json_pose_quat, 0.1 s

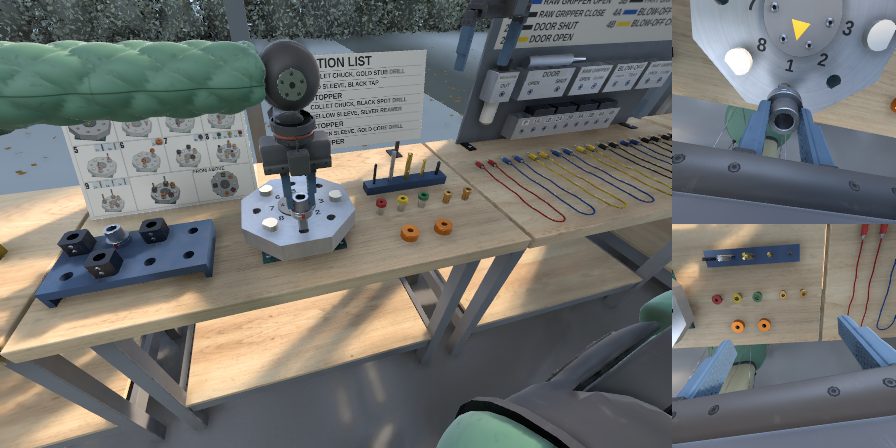R 602 -584 339, 0 0 -100, 0 -100 0, 110. L 548 -154 153, 0 0 -100, -17 -98 0, 30. Base. Camera 137 -41 458, 69 -31 -66, -41 -91 0
{"right": {"position": [0.602, -0.584, 0.339], "rotation": [0.001, -1.000, 0.000, 0.001], "gripper": 0.110}, "left": {"position": [0.548, -0.154, 0.153], "rotation": [0.001, -0.996, 0.087, 0.002], "gripper": 0.030}, "base": [0.000, 0.000, 0.000]}

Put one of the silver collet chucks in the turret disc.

{"left": {"position": [0.547, -0.154, 0.151], "rotation": [0.000, -0.996, 0.087, -0.002], "gripper": 0.000}}
